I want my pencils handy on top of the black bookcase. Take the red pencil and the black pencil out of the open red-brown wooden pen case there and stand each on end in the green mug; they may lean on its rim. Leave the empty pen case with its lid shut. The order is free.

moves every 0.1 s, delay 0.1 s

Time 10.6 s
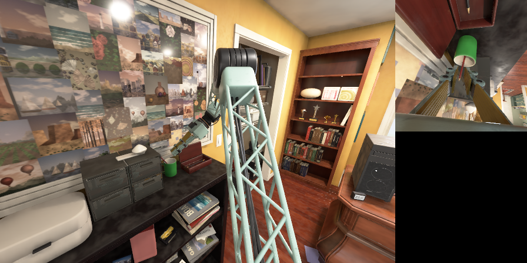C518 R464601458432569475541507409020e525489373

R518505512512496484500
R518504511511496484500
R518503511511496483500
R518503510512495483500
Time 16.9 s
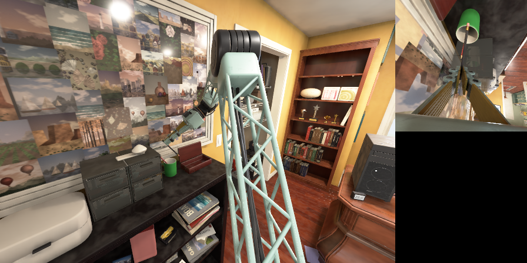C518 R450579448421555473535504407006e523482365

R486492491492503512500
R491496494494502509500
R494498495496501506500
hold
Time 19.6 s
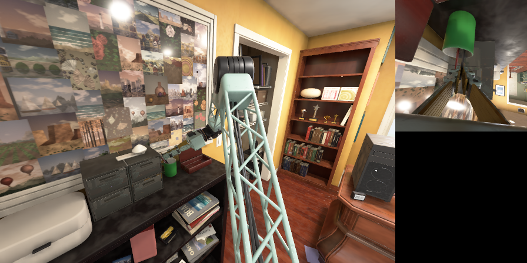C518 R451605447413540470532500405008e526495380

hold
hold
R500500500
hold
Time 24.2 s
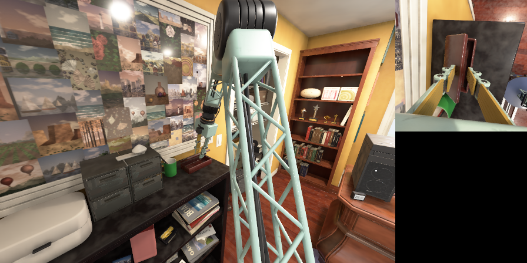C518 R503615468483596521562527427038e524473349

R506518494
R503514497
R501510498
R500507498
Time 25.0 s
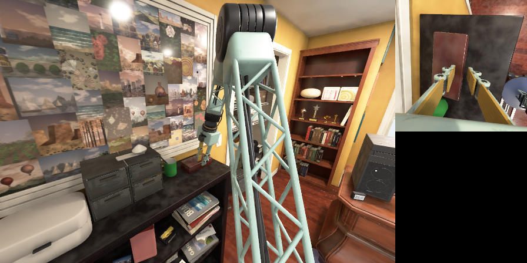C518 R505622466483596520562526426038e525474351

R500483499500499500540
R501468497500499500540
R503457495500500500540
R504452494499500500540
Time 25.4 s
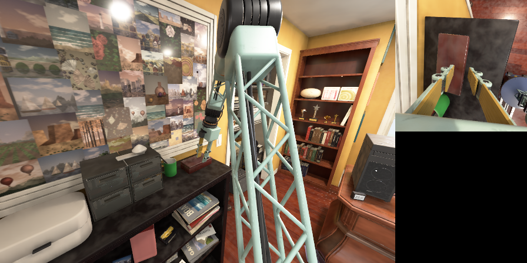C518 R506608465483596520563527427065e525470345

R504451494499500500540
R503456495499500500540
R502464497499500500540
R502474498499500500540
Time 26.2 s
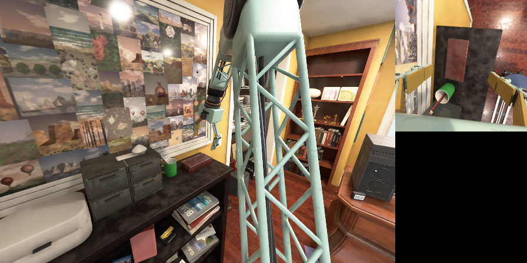C518 R508587462483597520563526426173e527465334

hold
hold
hold
hold
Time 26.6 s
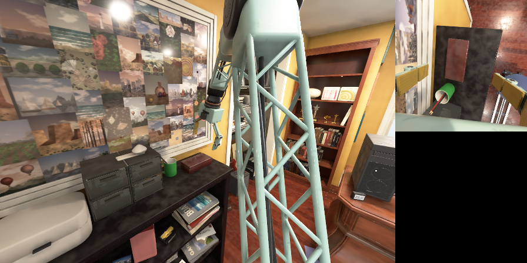C518 R508587462483597520563526426176e526465334

hold
hold
hold
hold
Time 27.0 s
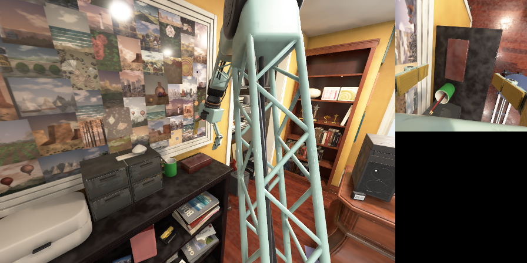C518 R508587462483597520563526426176e526465334

done
